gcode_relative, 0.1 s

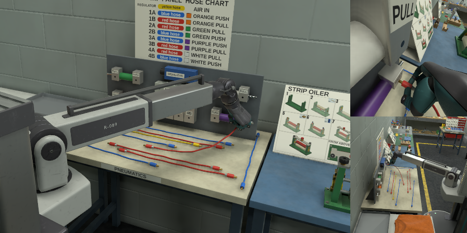R 844 -302 83, 30 33 -89, 21 -94 -27, 0, tips 19 37 104, 19 59 103, 7 33 70, -8 29 64, -17 31 56. Base. Camera -560 -793 719, 80 46 -38, 51 -86 4

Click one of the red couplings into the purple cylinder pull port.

M100 (thumb) -0.7 -4.1 3.5
M100 (index) -1.0 3.5 4.0
